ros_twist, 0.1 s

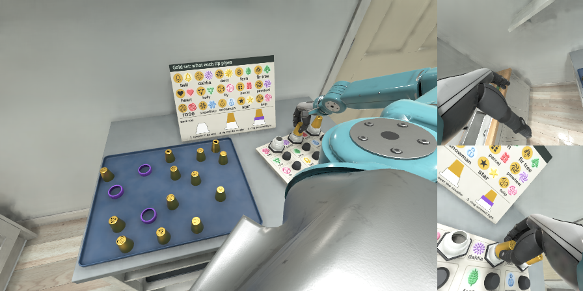R 217 -713 907, 0 0 -100, 69 -72 0, 21, tips 16 28 124, 21 63 125, 4 66 125. L 521 226 1426, 0 0 -100, -100 0 0, 96, tips 15 12 123, 21 -106 124, 4 -106 125. Base. Head -52 46. Camera 104 -63 1404, 43 -55 -72, -79 -62 0

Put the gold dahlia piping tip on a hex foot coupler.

right_twist: {linear: {x: -0.006, y: -0.002, z: -0.015}, angular: {x: 0.00, y: 0.00, z: 0.00}}
right_gripper: {position: 0.007}
right_thumb: {thumb_x: 0.000, thumb_y: 0.000, thumb_z: 0.000}
right_index: {index_x: 0.000, index_y: 0.000, index_z: 0.000}
right_middle: {middle_x: 0.000, middle_y: 0.000, middle_z: 0.000}
left_twist: {linear: {x: 0.000, y: 0.000, z: 0.000}, angular: {x: 0.00, y: 0.00, z: 0.00}}
left_gripper: {position: 0.096}
left_thumb: {thumb_x: 0.000, thumb_y: 0.000, thumb_z: 0.000}
left_index: {index_x: 0.000, index_y: 0.000, index_z: 0.000}
left_middle: {middle_x: 0.000, middle_y: 0.000, middle_z: 0.000}
cmd_vel: {linear: {x: 0.000, y: 0.000}, angular: {z: 0.00}}
head: {pan: 0.00, tilt: 0.00}
